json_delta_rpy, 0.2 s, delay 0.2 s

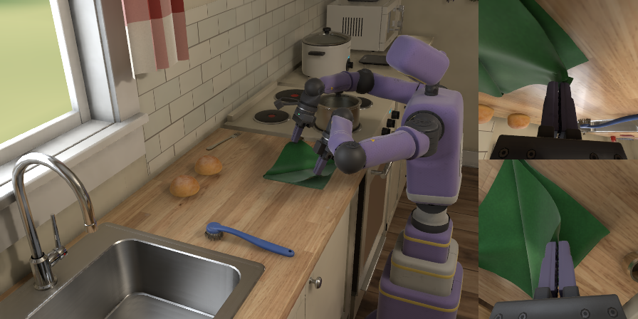R 449 91 95, 27 26 -93, 69 -72 0, 1. L 333 202 50, 30 31 -90, -70 71 1, 1. Camera -70 1493 759, 42 -79 -44, -90 -44 -5

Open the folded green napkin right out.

{"right": {"position": {"x": -2.2, "y": -3.0, "z": 29.8}, "rotation": {"roll": 3.8, "pitch": 0.9, "yaw": 0.9}, "grip": 0.00}, "left": {"position": {"x": 0.1, "y": 7.6, "z": 34.9}, "rotation": {"roll": 4.9, "pitch": -3.8, "yaw": -3.9}, "grip": 0.00}}
